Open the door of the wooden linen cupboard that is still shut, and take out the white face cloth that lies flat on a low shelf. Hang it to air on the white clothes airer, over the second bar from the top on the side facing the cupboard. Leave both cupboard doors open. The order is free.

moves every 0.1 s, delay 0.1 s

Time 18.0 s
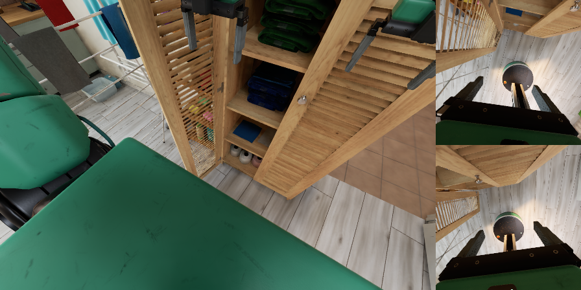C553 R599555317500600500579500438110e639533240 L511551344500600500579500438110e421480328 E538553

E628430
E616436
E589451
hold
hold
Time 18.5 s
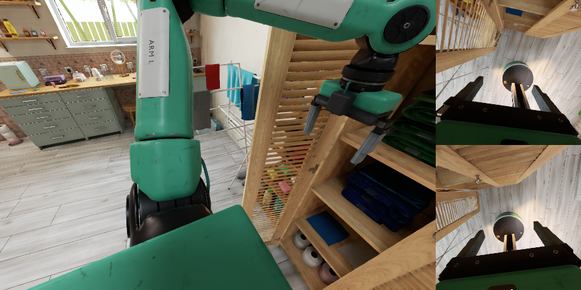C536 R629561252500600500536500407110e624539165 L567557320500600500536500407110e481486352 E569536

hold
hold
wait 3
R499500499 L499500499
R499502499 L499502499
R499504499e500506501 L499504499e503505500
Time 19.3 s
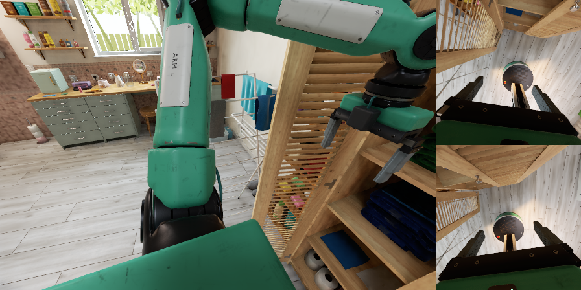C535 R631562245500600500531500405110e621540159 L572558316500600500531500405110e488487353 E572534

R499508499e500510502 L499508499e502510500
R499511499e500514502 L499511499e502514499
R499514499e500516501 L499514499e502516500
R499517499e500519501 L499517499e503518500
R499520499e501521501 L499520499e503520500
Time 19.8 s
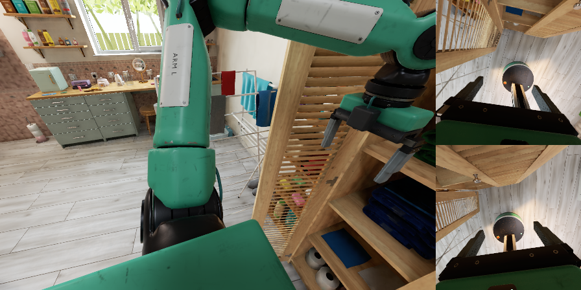C535 R631562245500600500531500405110e620540159 L572558316500600500531500405110e488488353 E572534

R499524499e501524501 L499523499e504521500
R499525499e501524500 L499525499e504522501
R499523499e501523500 L499524499e503522501
R499521499e500522501 L499522499e503522500
R499522499e500523501 L499521499e503522500
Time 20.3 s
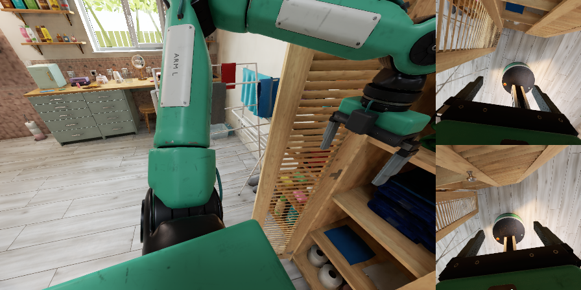C535 R631564245500600500531500405110e621541158 L572560316500600500531500405110e488488353 E572534

R499521499e500523501 L499521499e503522500
R499520499e500523501 L499520499e502522500
R499520499e500523501 L499521499e502522500
R499521499e500523501 L499521499e502522500
R499522499e500523501 L499522499e503522500
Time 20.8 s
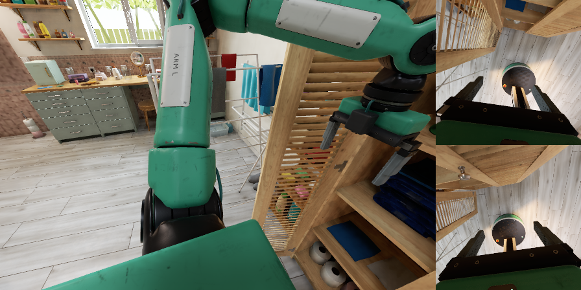C535 R631564245500600500531500405110e621541158 L572560316500600500531500405110e488488353 E572534

R499521499e500523501 L499520499e502522500
R499521499e500523501 L499521499e502522500
R499520499e500522501 L499520499e502522500
R499521499e500523501 L499521499e503522500
R499521500e500523501 L499521499e503522500
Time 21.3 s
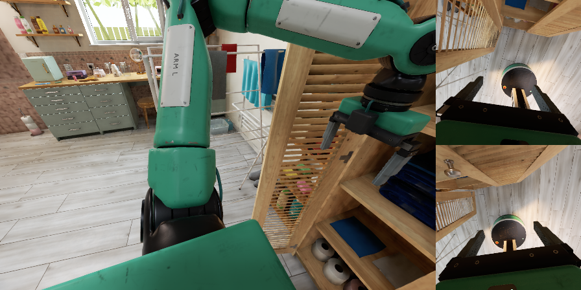C535 R631563245500600500531500405110e621541158 L572559316500600500531500405110e488488353 E572534

R499522500e501524501 L499522499e503522500
R499521499e500523501 L499521499e502521500
R499520499e500522501 L499520499e502521500
R499519499e500521501 L499519499e502521500
R499519499e500521501 L499519500e502521500
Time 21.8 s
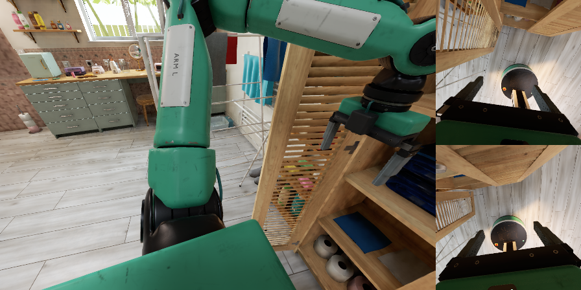C535 R631564245500600500531500405110e621540158 L572560316500600500531500405110e488487353 E572534

R499521499e500522500 L499521500e503521500
R500521499e500522501 L499521499e503521500
R500520499e500522501 L499520499e503521500
R499520499e500522501 L499520499e503521500
R498520499e500522501 L499519499e502521500
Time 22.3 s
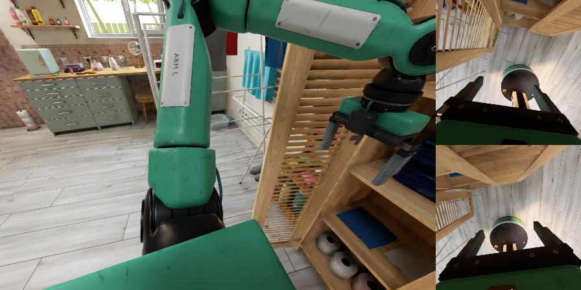C535 R631564245500600500531500405110e621541158 L572560316500600500531500405110e488488353 E572534

R499521499e500522501 L499520499e502521500
R499520499e500522501 L499521499e503521500
R500519500e500521501 L499520499e503521500
R499519500e500521501 L500519499e502521500
R499520499e500522501 L500520500e502521500
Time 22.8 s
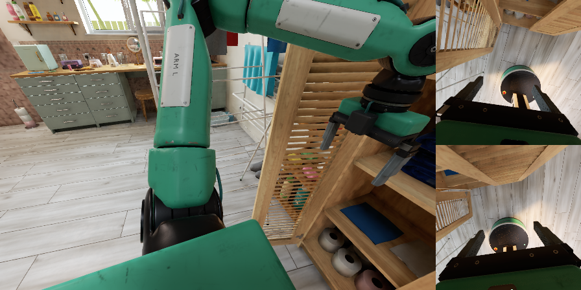C535 R631564245500600500531500405110e621541159 L572560316500600500531500405110e488488353 E572534

R499521499e500523500 L499521499e502521500
R500521499e500522501 L499521499e502521500
R499520499e500522501 L499519499e502521500
R499520499e500522501 L499519500e502521500
R499520499e500522501 L499520499e502521500
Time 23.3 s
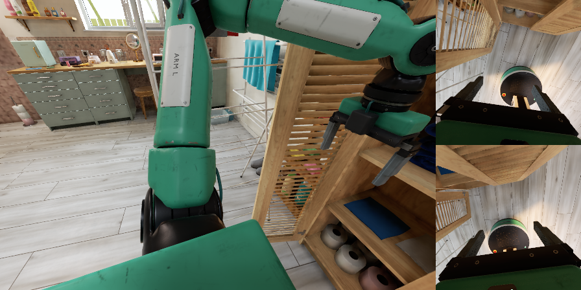C535 R631564245500600500531500405110e621541159 L572559316500600500531500405110e488488353 E572534

R499521499e500522501 L499521499e502521500
R499519500e500521501 L499519499e502521500
R499516500e500519502 L499516500e501521499
R499512499e500517502 L500513500e501519499
R499509499e500513501 L500510499e502514499
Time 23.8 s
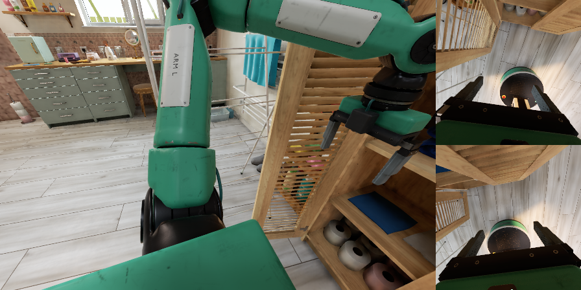C535 R631562245500600500531500405110e621540159 L572558316500600500531500405110e488488353 E572534

R500506499e500508501 L499506499e502507500
R500504499 L499502499e502503500
hold
R499500500
hold
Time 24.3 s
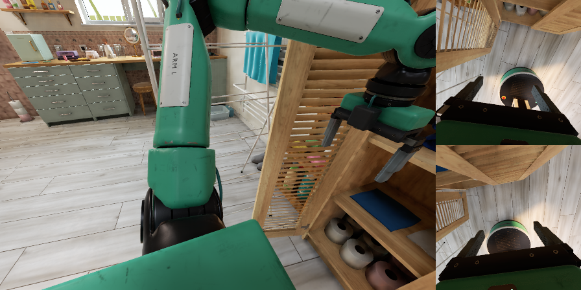C535 R631562245500600500531500405110e621539159 L572557316500600500531500405110e488487353 E572534

hold
hold
E490499
E468496
E436492
E403488
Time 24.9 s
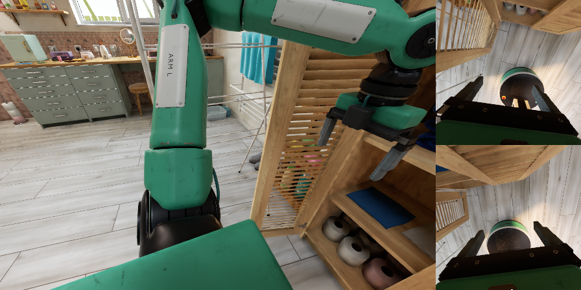C534 R629562254500600500538500407110e625539167 L566558321500600500538500407110e480487352 E568534

E374485
E355482
E347481
E350482
E365484
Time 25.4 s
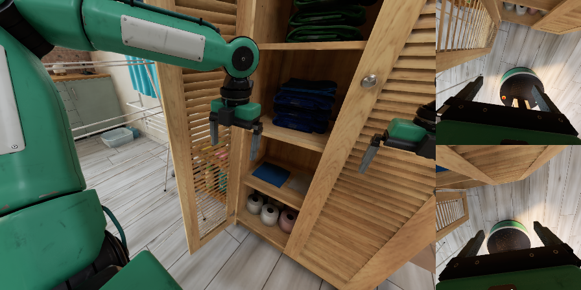C529 R583564329500600500588500452110e635541260 L492560341500600500588500452110e406489309 E528529

E390487
E424491
hold
hold
hold
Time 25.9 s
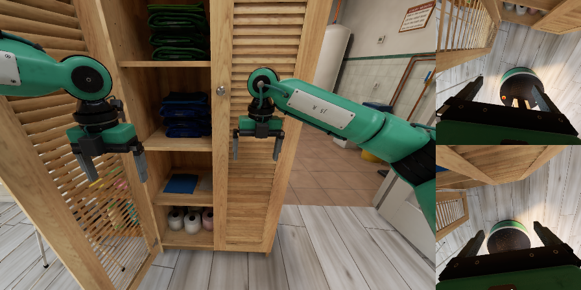C526 R528565356500600500600500498110e606542317 L442561324500600500600500498110e379490257 E501526

hold
hold
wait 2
R499498500501501502500e502497498
R498496501503502504497e504493496
R497493502504504505500e507489494
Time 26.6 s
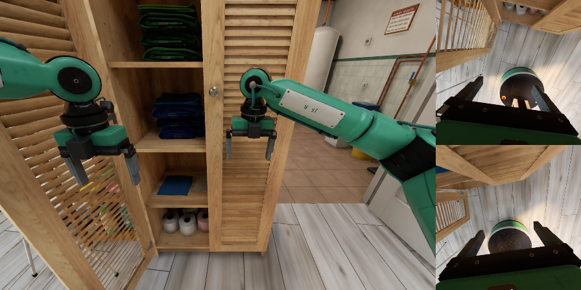C526 R525564356497600502600503498107e605541318 L440561323500600500600500500110e378490254 E500526

R495491504505505507500e508487492
R493490505506506509500e509492493
R492489506508507511495
R492488506508508512500
R492488506508509512500
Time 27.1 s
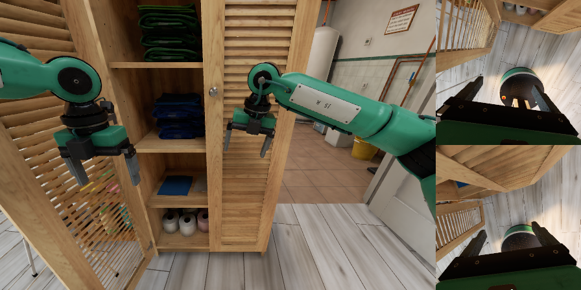C526 R521560360482597515597520488102e610538315 L440561323500600500600500500110e378490255 E500526

R492488506508508512500
R492488507509508512495
R493487507509508512500
R493487506508508511500
R493488506508508511500
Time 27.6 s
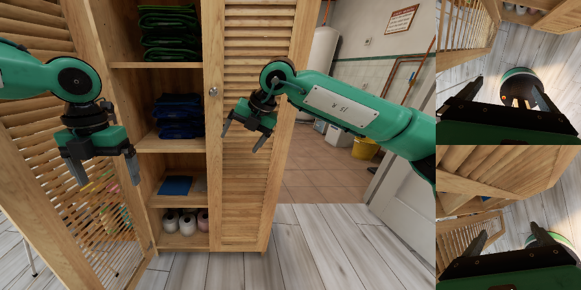C526 R517554364466588533588542478097e615540313 L440561323500600500600500500110e378490255 E500526

R494488506508508512496
R494488506508508512500
R494487505508508512500
R493487506508508512500
R494487506509508511496
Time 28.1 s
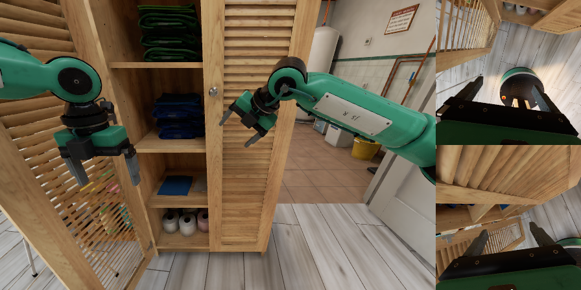C526 R514548367456575549575561474093e618542311 L440561323500600500600500500110e378490255 E500526

R494488506509508511500
R494487505508508512497
R494487505508508512500e504502498
R495486505508508512500
R495486505509507511500
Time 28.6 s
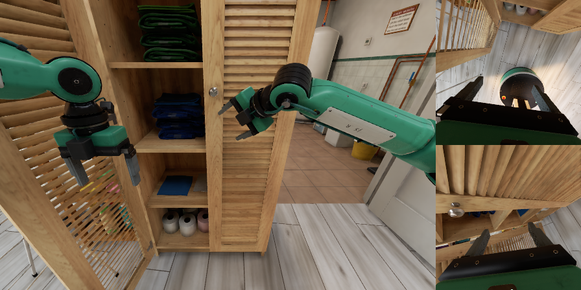C526 R510541371450554567554580475086e621544310 L440561323500600500600500500110e378490255 E500526

R495487506509507511496
R495487506508508512500
R495486505508508512497
R495486505508508511500
R495486505508508511500
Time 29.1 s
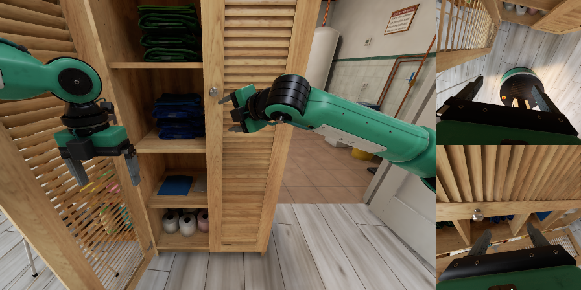C526 R507534374452533581533593482079e620547311 L440561323500600500600500500110e378490255 E500526

R496486505508508512500
R496486505509508512495
R496485506509509512500
R496486505508508511500
R496487504507507510500
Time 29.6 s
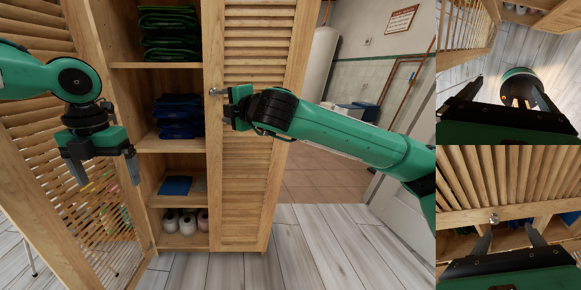C526 R505527377460511591511599493074e614551316 L440561323500600500600500500110e378490255 E500526

R497489504506506508500
R498491503505505506500
R499493501504504504503
R500496500502502503500
R500498500501500501494
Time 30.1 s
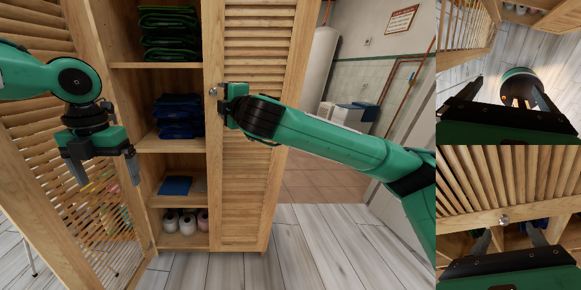C526 R504523379466500594500600500077e610554319 L440561323500600500600500500110e378490255 E500526

R501499499500500500500
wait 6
R501499499
hold
hold
hold
R500498502
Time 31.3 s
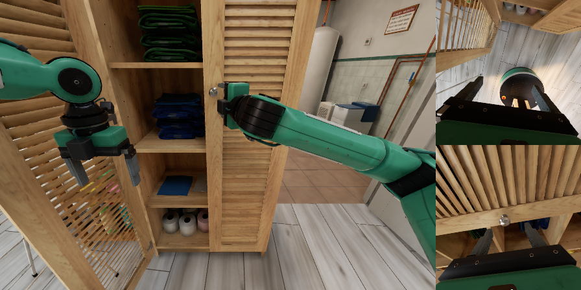C526 R504523379466500594500600500071e610554319 L440561323500600500600500500110e378490255 E500526

R498497505500500500503
R497496509
R496496511500500500495e495497502
R495496515e495497502
R494496518500499500491
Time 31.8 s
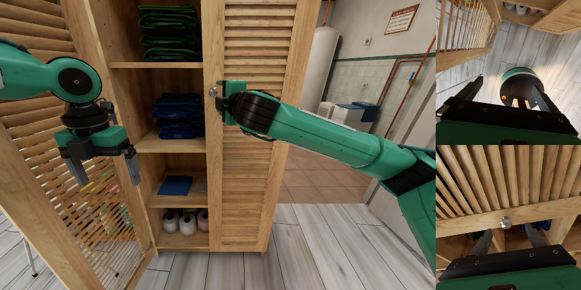C526 R503522384467500594500600500067e608553320 L440561323500600500600500500110e378490255 E500526

R493497520
R494497520
R494498517
R495498514501500500497
R496499510
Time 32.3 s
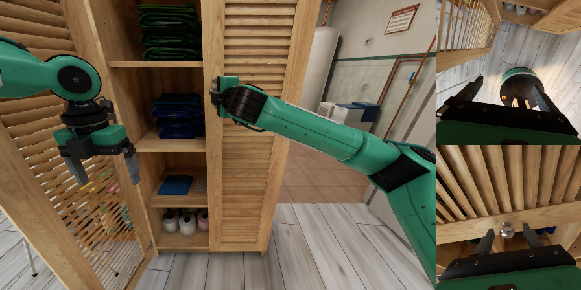C526 R499520394466500594500600500061e603552322 L440561323500600500600500500110e378490254 E500526

R497499507
hold
hold
R501499499500500500460
R501499499500500500460
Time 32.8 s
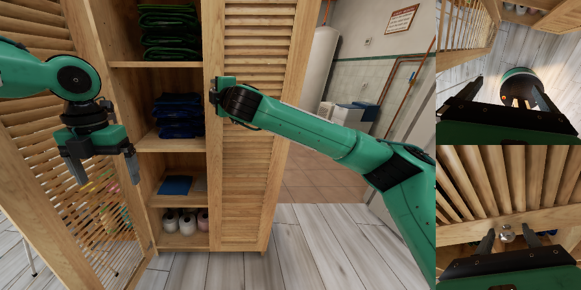C526 R498520397466500594500600500040e601552323 L440561323500600500600500500110e378490254 E500526

R501499499500500500460
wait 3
R501501499
R502500497
R502499495
R502498492500499500500
R503498489500498500500
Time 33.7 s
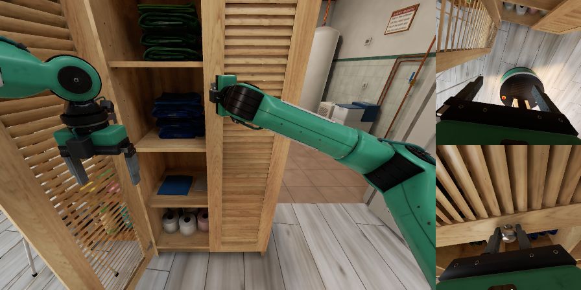C526 R498520396465500594500600500034e602552322 L440561323500600500600500500110e378490254 E500526

R503498486500498500500
R504498483500498500500
R505498480500498500500
R506498477500497500500
R508498475500496500500
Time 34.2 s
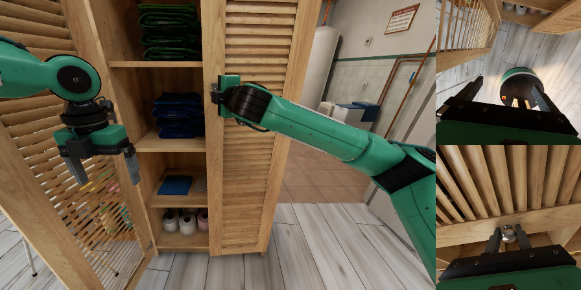C526 R499520388460500592500600500033e607552320 L440561323500600500600500500110e378490254 E500526

R509498474500496500500
R510498474500496500500
R511498474500496500500
R513498473500496500500
R515498473500496500500
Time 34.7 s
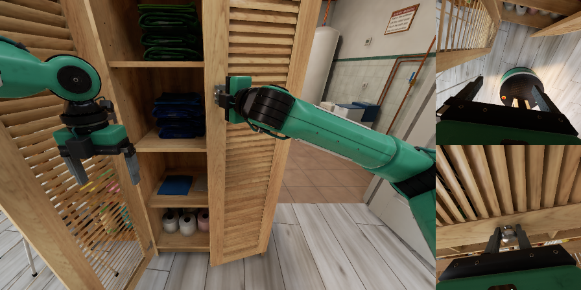C526 R502520376452500588500600500033e614553317 L440561323500600500600500500110e378490254 E500526

R516498473500496500500
R517499475500496500500
R518498475500496500500
R519498476500496500500
R520498477500496500500
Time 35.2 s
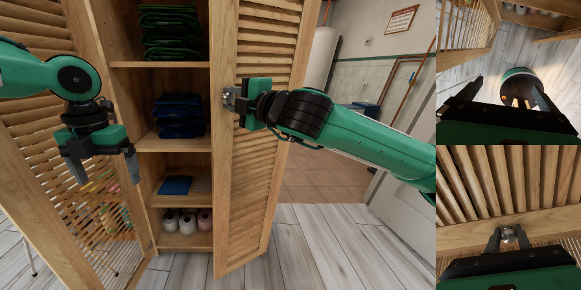C526 R509520361442500582500600500033e627555308 L440561323500600500600500500110e378490255 E500526

R521499478500497500500
R521499480500497500500
R521499481500497500500
R521498483500497500500
R521499484500497500500
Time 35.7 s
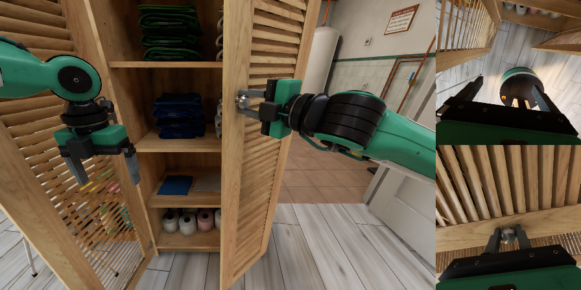C526 R517520349435500576500600500033e639557296 L440561323500600500600500500110e378490255 E500526

R520499486500498500500
R517499490500499500500
R512499495
R508499499500502500500
R505499501
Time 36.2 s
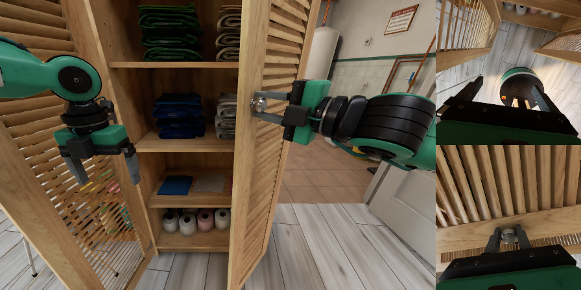C526 R524520343431500572500600500034e645558289 L440561323500600500600500500110e378490255 E500526

hold
hold
R505499500
R507499497501500501500
R511499494501499501500
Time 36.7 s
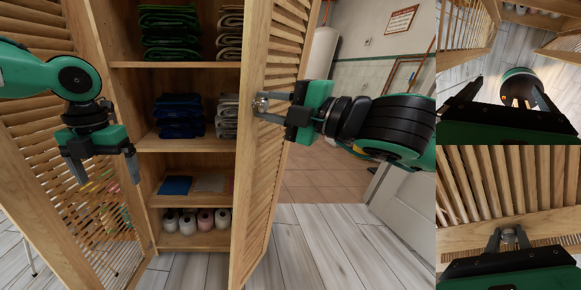C526 R525520342431500572500600500034e646558287 L440561323500600500600500500110e378490255 E500526

R514499491501498500500
R518499488501497500500
R521499486501496500500
R523499485501496500500
R525499485501495500500
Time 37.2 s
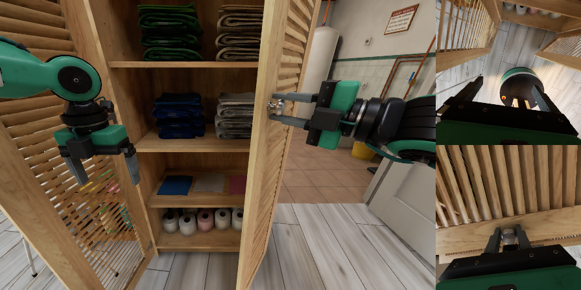C526 R532520336426500567500600500033e652559277 L440561323500600500600500500110e378490255 E500526

R526500485500495500500
R527500486500495500500
R527500487500495500500
R527500487500495500500
R527500488501495500500
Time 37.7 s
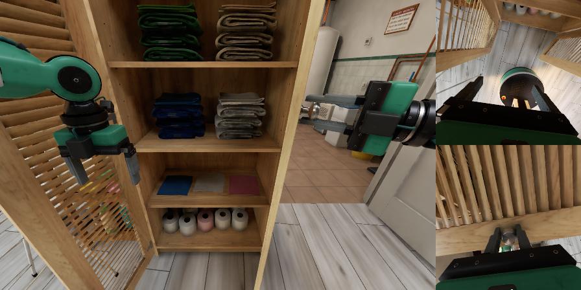C526 R547520328418500557500600500033e661563252 L440561323500600500600500500110e378490255 E500526

R527500489501495500500
R527500490500494500500
R527500490500494500500
R527500491500495500500
R525500492500495500500
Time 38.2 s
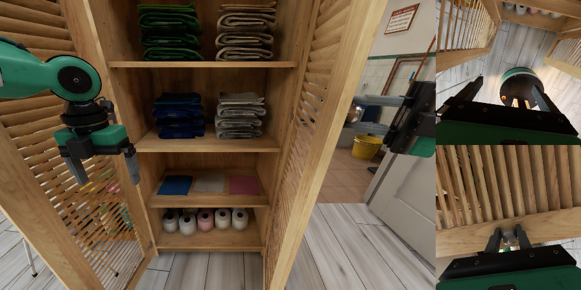C526 R562520324412500547500600500034e663564235 L440561323500600500600500500110e378490255 E500526

R524500492501495500500
R524500493501494500500
R523500494501494500500
R520500495500493498500
R517499495500494498500
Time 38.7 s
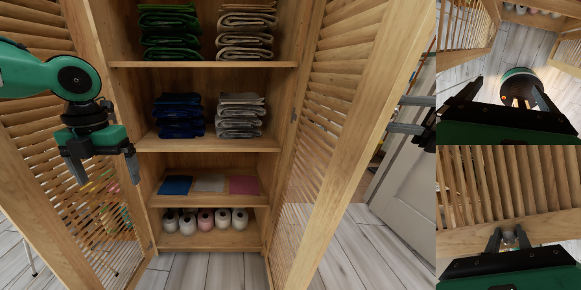C526 R575520322407500537500600500034e663563229 L440561323500600500600500500110e378490254 E500526

R516499496500494497500
R514499496500495498500
R511499496501496498500
R508499496
R507499496500498498500
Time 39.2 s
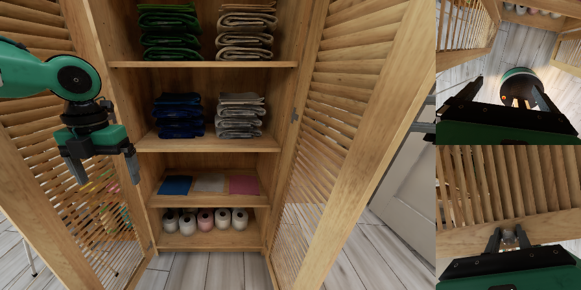C526 R581520323404500529500600500034e663563230 L440560323500600500600500500110e378490254 E500526

R505499496500498498500
hold
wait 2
R499499498500500500500
hold
hold
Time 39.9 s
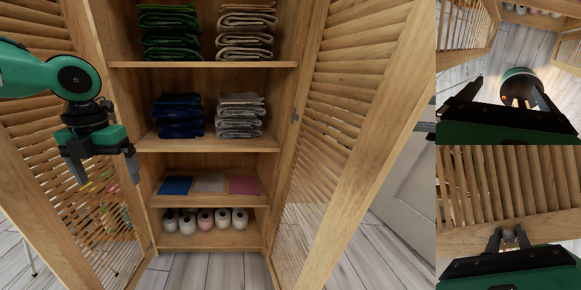C526 R583520323404500528500600500034e663563231 L440560323500600500600500500110e378490255 E500526

hold
R499499499
hold
hold
hold
R499499499500500500538
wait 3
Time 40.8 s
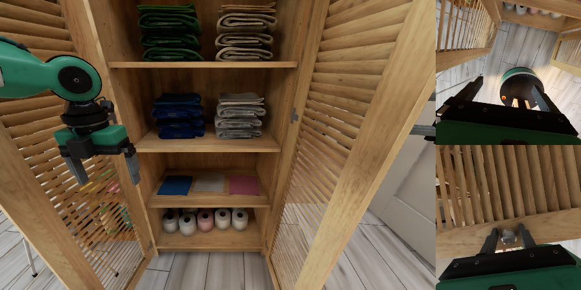C526 R583520323404500528500600500068e663564231 L440560323500600500600500500110e378490255 E500526

R501499499
R505499496501500499500
R511498494501499499506
R516498493
R521498493500500499507
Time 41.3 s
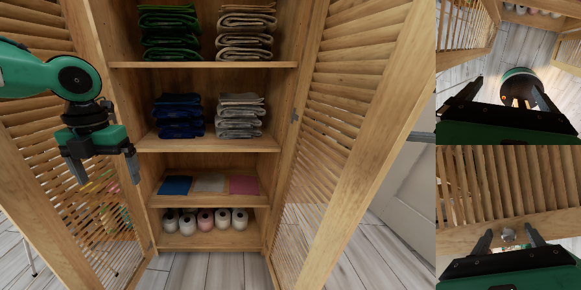C526 R586519322404501527501600501078e663563228 L440560323500600500600500500110e378490255 E500526

R526498491
R530498487500500500507
R530499484
R528499483500500500505
R524499484
